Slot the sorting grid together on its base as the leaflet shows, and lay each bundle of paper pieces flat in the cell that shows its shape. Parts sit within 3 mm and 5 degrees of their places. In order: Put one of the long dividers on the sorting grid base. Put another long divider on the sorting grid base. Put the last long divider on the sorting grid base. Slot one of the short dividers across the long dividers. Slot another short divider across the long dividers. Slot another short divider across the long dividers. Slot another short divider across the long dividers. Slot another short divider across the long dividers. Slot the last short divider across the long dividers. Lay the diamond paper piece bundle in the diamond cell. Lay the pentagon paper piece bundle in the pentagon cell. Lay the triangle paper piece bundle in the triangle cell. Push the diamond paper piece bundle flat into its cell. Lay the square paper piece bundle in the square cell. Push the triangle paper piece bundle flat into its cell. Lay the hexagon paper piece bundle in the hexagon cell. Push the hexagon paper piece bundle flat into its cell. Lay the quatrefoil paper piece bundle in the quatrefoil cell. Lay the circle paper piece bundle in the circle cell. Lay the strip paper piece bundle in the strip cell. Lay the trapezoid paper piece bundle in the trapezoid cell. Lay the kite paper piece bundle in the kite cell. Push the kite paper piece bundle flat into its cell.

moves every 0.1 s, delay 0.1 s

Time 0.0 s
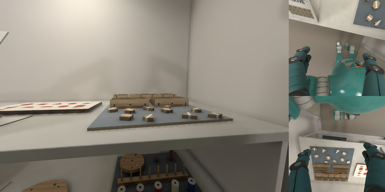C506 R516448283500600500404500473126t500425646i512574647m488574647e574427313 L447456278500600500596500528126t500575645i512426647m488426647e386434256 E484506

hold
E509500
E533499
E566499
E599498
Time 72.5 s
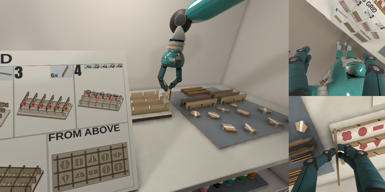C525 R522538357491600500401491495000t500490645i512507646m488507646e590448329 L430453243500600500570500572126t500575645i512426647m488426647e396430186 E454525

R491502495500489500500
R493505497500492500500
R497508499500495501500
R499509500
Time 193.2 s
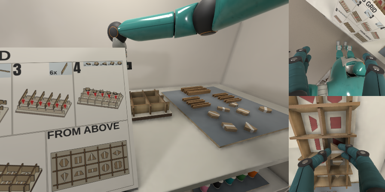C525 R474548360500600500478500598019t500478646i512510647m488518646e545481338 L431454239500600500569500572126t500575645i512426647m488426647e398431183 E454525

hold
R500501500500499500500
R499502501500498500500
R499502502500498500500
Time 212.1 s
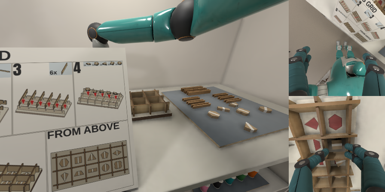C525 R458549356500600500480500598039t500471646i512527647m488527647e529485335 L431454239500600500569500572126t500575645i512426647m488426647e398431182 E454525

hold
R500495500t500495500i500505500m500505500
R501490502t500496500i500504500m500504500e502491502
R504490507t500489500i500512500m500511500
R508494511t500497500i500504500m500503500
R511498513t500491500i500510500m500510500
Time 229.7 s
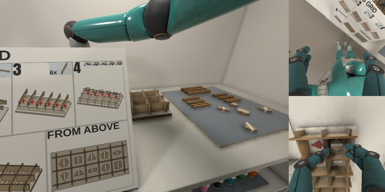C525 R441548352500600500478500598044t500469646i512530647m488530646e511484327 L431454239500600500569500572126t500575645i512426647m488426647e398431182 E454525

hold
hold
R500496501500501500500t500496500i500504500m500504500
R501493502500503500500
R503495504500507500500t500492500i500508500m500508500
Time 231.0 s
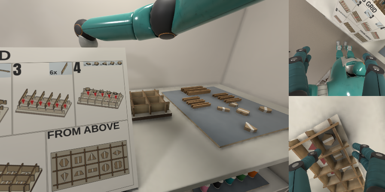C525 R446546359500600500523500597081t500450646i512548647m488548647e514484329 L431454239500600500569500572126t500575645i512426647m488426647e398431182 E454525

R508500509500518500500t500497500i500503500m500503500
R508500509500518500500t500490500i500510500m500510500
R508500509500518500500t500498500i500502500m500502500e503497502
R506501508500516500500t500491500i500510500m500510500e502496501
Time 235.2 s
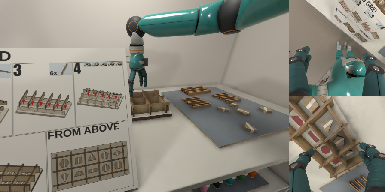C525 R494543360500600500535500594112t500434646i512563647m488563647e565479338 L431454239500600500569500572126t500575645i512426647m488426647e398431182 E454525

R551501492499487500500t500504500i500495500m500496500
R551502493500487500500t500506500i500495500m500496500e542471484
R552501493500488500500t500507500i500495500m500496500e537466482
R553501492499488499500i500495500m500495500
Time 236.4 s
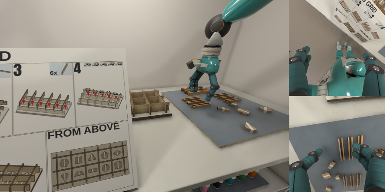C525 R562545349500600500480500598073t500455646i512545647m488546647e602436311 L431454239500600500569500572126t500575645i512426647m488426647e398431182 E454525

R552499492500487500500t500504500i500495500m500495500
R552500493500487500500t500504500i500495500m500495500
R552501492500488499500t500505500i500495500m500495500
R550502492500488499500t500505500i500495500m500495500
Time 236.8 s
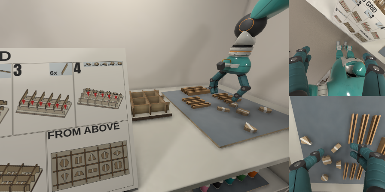C525 R585544346499600500461500592063t500460646i512540647m488541647e604427303 L431454239500600500569500572126t500575645i512426647m488426647e398431182 E454525

R544507492500489500500t500505500i500495500m500495500
R535513494500491500500t500504500i500495500m500495500
R520520497499494499500t500501500i500499500m500499500
R507522499t500503500i500498500m500498500
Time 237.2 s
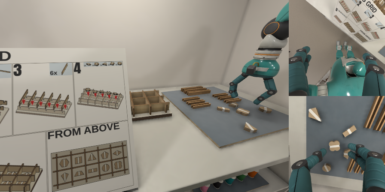C525 R605548343500600500447500585051t500466646i512534647m488534647e608429301 L431454239500600500569500572126t500575645i512426647m488426647e398431182 E454525

R502519500t500501500i500498500m500497500
R501514500t500503500
R500507500t500500499
R500502500
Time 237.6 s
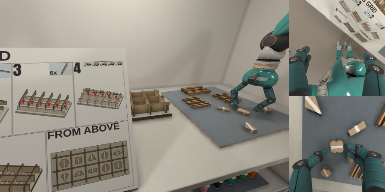C525 R606555342500600499446501584048t500468646i512532647m488532647e607433304 L431454239500600500569500572126t500575645i512426647m488426647e398431182 E454525

Rt500499500
hold
R500501500
R499504501
R499508501500499500500
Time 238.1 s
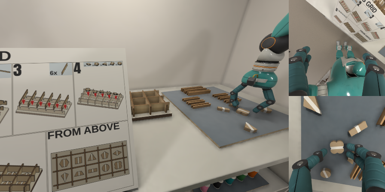C525 R606556343500600500446501584047t500467645i512532647m488532647e607433304 L431454239500600500569500572126t500575645i512426647m488426647e398431182 E454525

R499509501
R500508501
R500507501
R500506500
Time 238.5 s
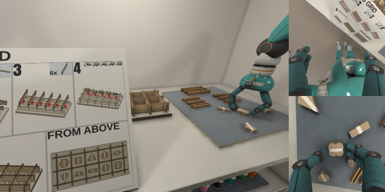C525 R606560343500600499445501584047t500467646i512532647m488532647e607436307 L431454239500600500569500572126t500575645i512426647m488426647e398431182 E454525

hold
hold
Rt500504500i500496500m500496500
Rt500505500i500495500m500495500
Rt500505500i500495500m500495500
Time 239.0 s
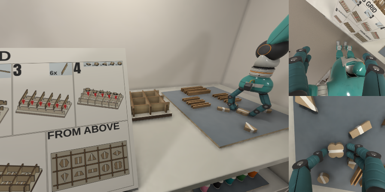C525 R606561343500600500445501584046t500468646i512531647m488531647e607437307 L431454239500600500569500572126t500575645i512426647m488426647e398431182 E454525

Rt500505500i500495500m500495500
Rt500505500i500495500m500495500
Rt500501500i500495500m500499500
Rt500503499i500498499m500498499
hold
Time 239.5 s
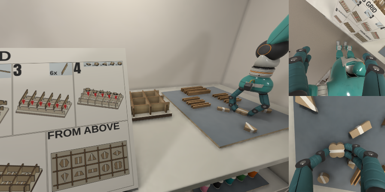C525 R606561343500600500445501584036t500473646i512526647m488526647e607437307 L431454239500600500569500572126t500575645i512426647m488426647e398431182 E454525

Ri500499499
hold
hold
R500493500
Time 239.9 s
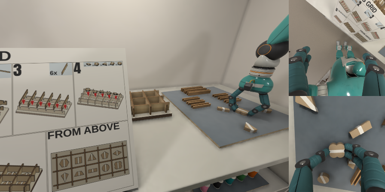C525 R606561343500600500445501584036t500473646i512526646m488526647e607437307 L431454239500600500569500572126t500575645i512426647m488426647e398431182 E454525

R500486500
R500480499
R499476499
R495472500
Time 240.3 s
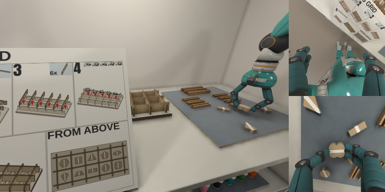C525 R606554343500600500445501584036t500473646i512526646m488526647e607433304 L431454239500600500569500572126t500575645i512426647m488426647e398431182 E454525

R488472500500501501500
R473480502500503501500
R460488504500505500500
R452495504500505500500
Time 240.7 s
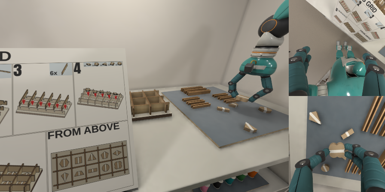C525 R597544343500600500448500585036t500473646i512526646m488526647e607427299 L431454239500600500569500572126t500575645i512426647m488426647e398431182 E454525

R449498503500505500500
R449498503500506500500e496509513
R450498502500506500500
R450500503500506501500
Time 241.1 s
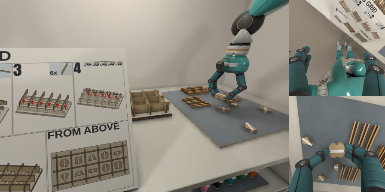C525 R573543345500600500456500590036t500473645i512526646m488526647e603429305 L431454239500600500569500572126t500575645i512426647m488426647e398431182 E454525

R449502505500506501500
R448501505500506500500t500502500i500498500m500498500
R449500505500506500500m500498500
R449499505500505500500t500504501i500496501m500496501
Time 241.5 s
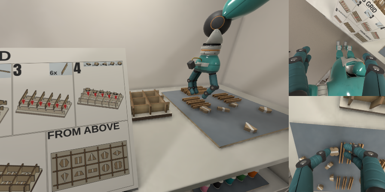C525 R553543346500600500463500593031t500476645i512524646m488524646e602437312 L431454239500600500569500572126t500575645i512426647m488426647e398431182 E454525

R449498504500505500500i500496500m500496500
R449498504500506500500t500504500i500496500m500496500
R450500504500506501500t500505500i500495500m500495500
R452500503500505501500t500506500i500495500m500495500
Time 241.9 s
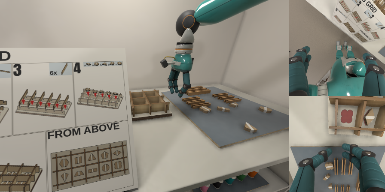C525 R531542348500600500471500596023t500480646i512520646m488520646e598455323 L431454239500600500569500572126t500575645i512426647m488426647e398431182 E454525

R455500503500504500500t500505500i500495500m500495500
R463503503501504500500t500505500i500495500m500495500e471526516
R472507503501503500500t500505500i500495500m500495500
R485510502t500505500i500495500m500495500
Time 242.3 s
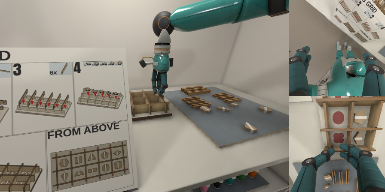C525 R513543349500600500477500597010t500487646i512514647m488514647e586470332 L431454239500600500569500572126t500575645i512426647m488426647e398431182 E454525

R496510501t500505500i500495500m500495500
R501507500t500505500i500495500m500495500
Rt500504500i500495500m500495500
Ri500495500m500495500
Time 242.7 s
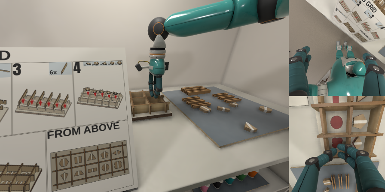C525 R511547350500600500477500597000t500493646i512509647m488508647e582474333 L431454239500600500569500572126t500575645i512426647m488426647e398431182 E454525

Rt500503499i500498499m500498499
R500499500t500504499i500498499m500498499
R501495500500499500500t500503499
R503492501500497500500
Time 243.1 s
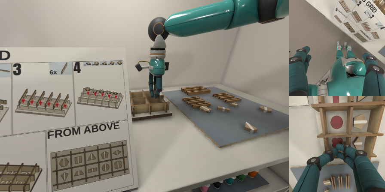C525 R511546350500600500477500597000t500496645i512506646m488506646e583474333 L431454239500600500569500572126t500575645i512426647m488426647e398431182 E454525

R508494501500493500500t500500499i500499500m500499500
R513498500499489500500t500497500i500502500m500502500
R517500499499485500500t500492500i500505500m500506500
R519501499500483500500t500495500i500504500m500504500
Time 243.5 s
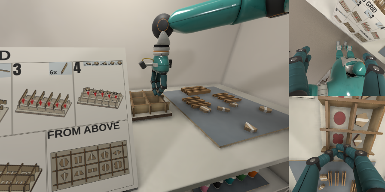C525 R515544350500600500465500594000t500494645i512507646m488506646e585471332 L431454239500600500569500572126t500575645i512426647m488426647e398431182 E454525

R521501498500482500500t500493500i500506500m500506500
R521501498500481500500
R521500499500481500500t500495500i500505500m500505500
R521500499500482500500t500496500i500504500m500504500
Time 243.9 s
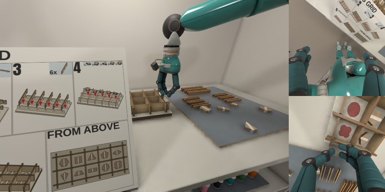C525 R524545349500600500440500580009t500486645i512512646m488512646e592465329 L431454239500600500569500572126t500575645i512426647m488426647e398431182 E454525

R521500499500482500500t500496500i500504500m500504500
R520500499500482500500t500496500i500504500m500504500
R520500499500481500500t500496500i500504500m500504500
R521501499500481500500t500496500i500504500m500504500
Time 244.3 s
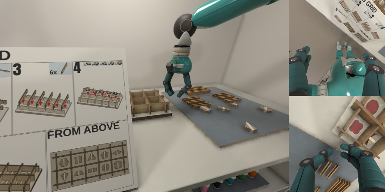C525 R533544349500600500421500561019t500481645i512517646m488517646e597458325 L431454239500600500569500572126t500575645i512426647m488426647e398431182 E454525

R521501499500482500500i500503500m500503500
R521500498500482499500t500496500i500504500m500504500
R520499498500481500500
R519499499500481500500t500496500i500504500m500504500
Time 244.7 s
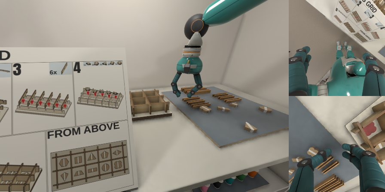C525 R543545348500600500406500533028t500477645i512522646m488522646e600447319 L431454239500600500569500572126t500575645i512426647m488426647e398431182 E454525

R520500499499482500500
R520500499500482500500t500496500i500504500m500504500
R520500499500482500500
R520500499500481500500t500496500i500504500m500504500
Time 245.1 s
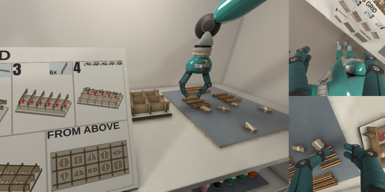C525 R551545348500600500400500510035t500473645i512525646m488525646e601442316 L431454239500600500569500572126t500575645i512426647m488426647e398431182 E454525

R520500498500481500500
R520499498500482499500t500497500i500504500m500504500
R520499499500482499500
R520501499500482500500t500497500i500504500m500503500
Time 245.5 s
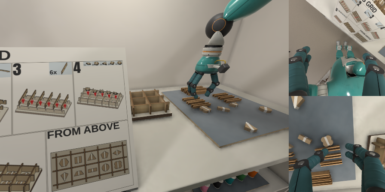C525 R560544347500600500402500478044t500469645i512530646m488530646e602435311 L431454239500600500569500572126t500575645i512426647m488426647e398431182 E454525

R518506499500483500500
R516511499500485500500m500502500
R510518500500491500500
R505522501500496500500
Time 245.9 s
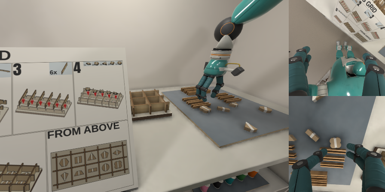C525 R567548347500600500409500459048t500467645i512532646m488532646e602434310 L431454239500600500569500572126t500575645i512426647m488426647e398431182 E454525

R502520501
R501515500
hold
R500502500
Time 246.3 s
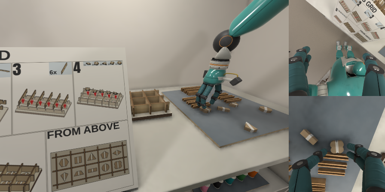C525 R568556347500600500409500457048t500467645i512532646m488532646e602439314 L431454239500600500569500572126t500575645i512426647m488426647e398431182 E454525

hold
hold
R499505500
R499509501
R500510501
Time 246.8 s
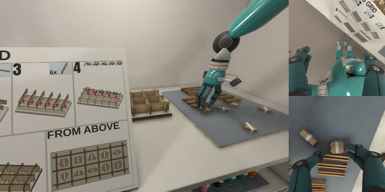C525 R568556347500600500409500458048t500467645i512532646m488532646e602440314 L431454239500600500569500572126t500575645i512426647m488426647e398431182 E454525

R500508501
R500507500
R500506500
R500504500
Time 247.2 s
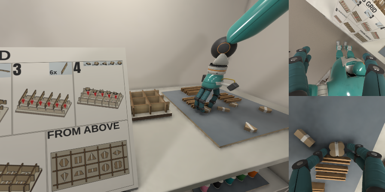C525 R567560347500600500409500458048t500467645i512532646m488532646e602443316 L431454239500600500569500572126t500575645i512426647m488426647e398431182 E454525

hold
hold
Rt500504500i500496500m500496500
Rt500505500i500495500m500495500
Rt500505500
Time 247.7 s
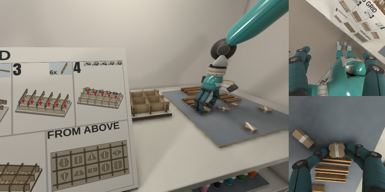C525 R567561347500600500409500458047t500468645i512532646m488532646e602444316 L431454239500600500569500572126t500575645i512426647m488426647e398431182 E454525

Rt500505500i500495500m500495500
Rt500505500i500495500m500495500
Rt500505500m500495500
Rt500502500i500499500m500499500
Rt500504498i500498499m500498499
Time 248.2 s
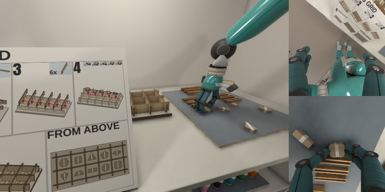C525 R567561347500600500409500458036t500474646i512526647m488526647e602444316 L431454239500600500569500572126t500575645i512426647m488426647e398431182 E454525

hold
Rt500505499i500496499m500496499
hold
hold
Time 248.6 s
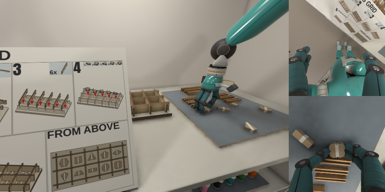C525 R567561347500600500409500458036t500474645i512527646m488526646e602444316 L431454239500600500569500572126t500575645i512426647m488426647e398431182 E454525

R500494500
R500487500
R500481500
R499479500
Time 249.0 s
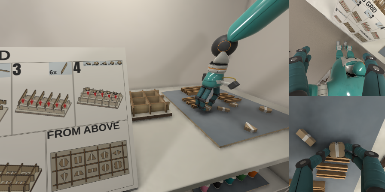C525 R567557347500600500409500458035t500474646i512526646m488526646e602442315 L431454239500600500569500572126t500575645i512426647m488426647e398431182 E454525

R498478500
R496478500
R490480501499501500500
R483482502500503500500
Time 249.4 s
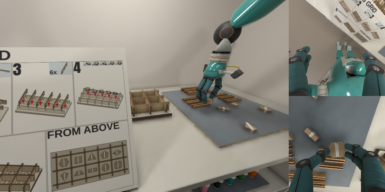C525 R566548347500600500409500458035t500474646i512526646m488526646e602435311 L431454239500600500569500572126t500575645i512426647m488426647e398431182 E454525

R475488502500504500500
R469494502500504500500
R465499502500504500500
R465500503500504500500
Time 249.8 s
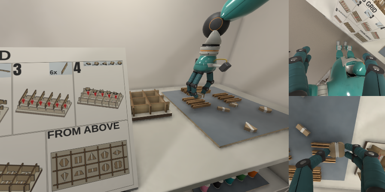C525 R553544348500600500407500464035t500474646i512526646m488526646e601440315 L431454239500600500569500572126t500575645i512426647m488426647e398431182 E454525

R464500503500504500500
R465500503500504500500
R465500502500504500500
R465500501500504500500
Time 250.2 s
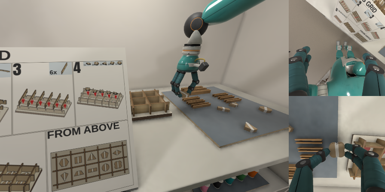C525 R539544349500600500405500469035t500474646i512526646m488526646e600449320 L431454239500600500569500572126t500575645i512426647m488426647e398431182 E454525

R464500501500504501500e485528518
R464500501500504501500
R464499502500504500500
R466501502500504500500
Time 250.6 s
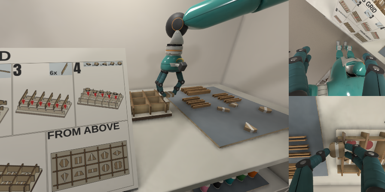C525 R523544350500600500403500475035t500474646i512526646m488526646e593463328 L431454239500600500569500572126t500575645i512426647m488426647e398431182 E454525

R469502502501504500500
R475503502
R486506501500501500500
R495509500500501500500
